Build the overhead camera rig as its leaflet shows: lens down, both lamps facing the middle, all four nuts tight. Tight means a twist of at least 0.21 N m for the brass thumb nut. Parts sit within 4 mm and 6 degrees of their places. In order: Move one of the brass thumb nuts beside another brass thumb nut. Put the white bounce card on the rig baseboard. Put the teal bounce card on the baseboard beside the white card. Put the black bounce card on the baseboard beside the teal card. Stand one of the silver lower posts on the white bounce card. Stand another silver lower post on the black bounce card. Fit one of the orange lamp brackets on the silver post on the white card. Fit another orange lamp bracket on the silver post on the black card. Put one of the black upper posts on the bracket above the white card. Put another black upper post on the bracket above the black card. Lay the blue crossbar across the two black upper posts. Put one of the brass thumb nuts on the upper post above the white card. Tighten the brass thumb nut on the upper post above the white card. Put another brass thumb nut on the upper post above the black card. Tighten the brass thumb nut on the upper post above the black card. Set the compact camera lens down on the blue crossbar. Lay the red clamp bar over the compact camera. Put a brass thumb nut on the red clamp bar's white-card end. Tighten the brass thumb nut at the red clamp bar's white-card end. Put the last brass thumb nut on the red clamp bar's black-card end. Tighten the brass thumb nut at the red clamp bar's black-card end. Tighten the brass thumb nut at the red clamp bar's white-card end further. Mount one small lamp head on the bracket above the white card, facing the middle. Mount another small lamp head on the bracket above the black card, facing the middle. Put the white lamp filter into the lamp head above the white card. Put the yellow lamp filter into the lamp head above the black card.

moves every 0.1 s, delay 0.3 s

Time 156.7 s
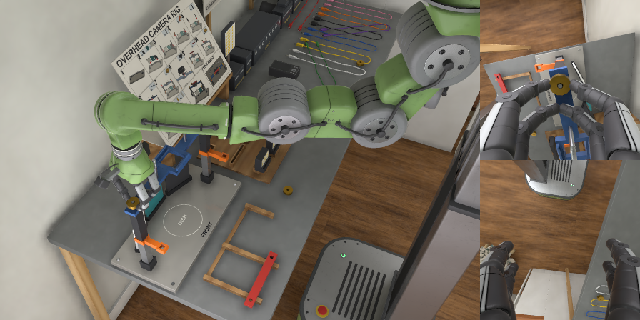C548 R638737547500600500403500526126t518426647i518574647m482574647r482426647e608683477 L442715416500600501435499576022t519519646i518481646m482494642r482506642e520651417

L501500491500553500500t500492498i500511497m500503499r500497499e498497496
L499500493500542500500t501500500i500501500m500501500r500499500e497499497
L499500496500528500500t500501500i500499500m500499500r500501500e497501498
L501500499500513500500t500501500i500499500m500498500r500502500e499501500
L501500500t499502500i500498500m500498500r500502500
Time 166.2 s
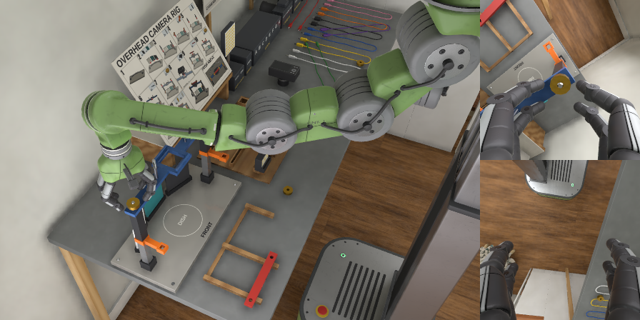C548 R638737547500600500403500526126t518426647i518574647m482574647r482426647e608683477 L436714416500600500424500435044t518530647i518470647m482470647r482529647e512658417

L501499491500439500500
L503499492500440500500
L505499493500440501500
L507499493500439500500
L509499494500439500500
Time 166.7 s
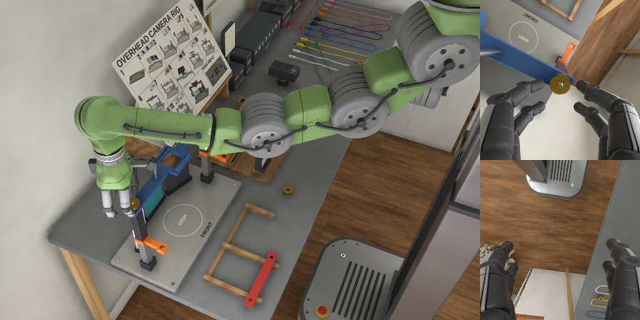C548 R638737547500600500403500526126t518426647i518574647m482574647r482426647e608683477 L434715412500600499524499403044t518530647i518470647m482470647r482529647e511660415

L510499495500439500500
L511499498500439500500
L511499499500439500500
L511499502500442500500
L509499503500451500500
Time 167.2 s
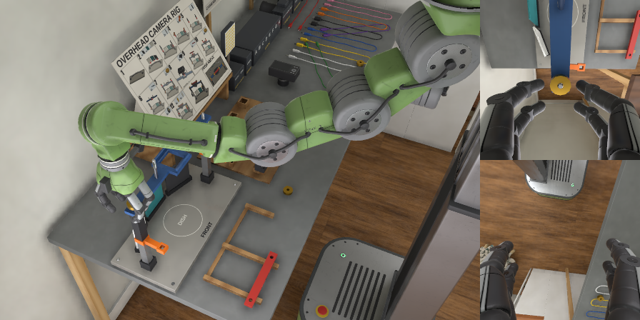C548 R638737547500600500403500526126t518426647i518574647m482574647r482426647e608683477 L437715408500600500597500477044t518530647i518470647m482470647r482529647e514665414

L506498504500463500500
L504499503500479500500
L503499501500492500500
hold
L501499500
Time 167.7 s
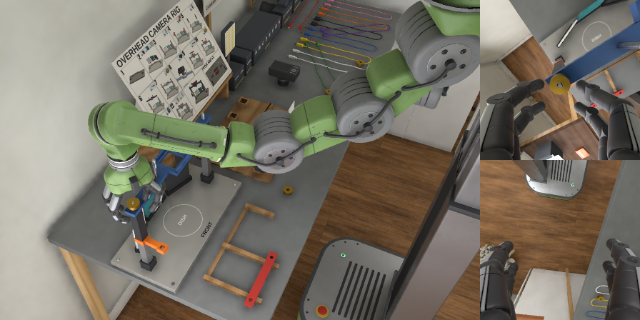C548 R638737547500600500403500526126t518426647i518574647m482574647r482426647e608683477 L441714409500600500581500559044t518530647i518470647m482470647r482529647e517668414

hold
L501499501500499500500
L502500501500495500500
L502500501500491500500t500497500i500504500m500503500r500497500
L503500502500489500500t500491500i500509500m500509500r500491500
